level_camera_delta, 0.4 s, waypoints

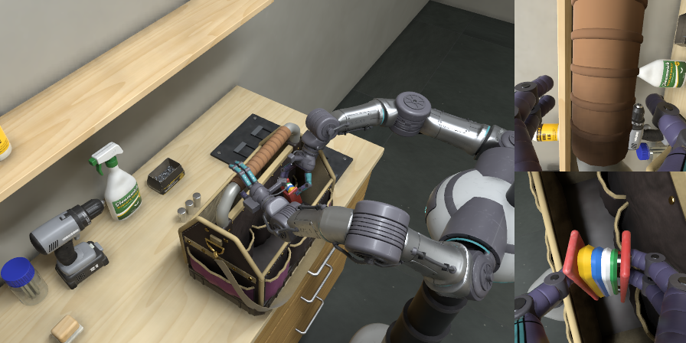R 89 828 702, -38 84 -39, -71 0 70, 30, tips 0 -20 95, 8 22 96, -8 21 96. L -40 732 646, -65 10 75, 7 100 -7, 62, tips 0 37 96, 8 -36 97, -8 -36 97. Camera 1104, 0 74 67, 100 -1 0

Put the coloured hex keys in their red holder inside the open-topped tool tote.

R499553500500500500485t500533481i500468484m500469485 L500500500500500500501t500500500i500499500m500499500
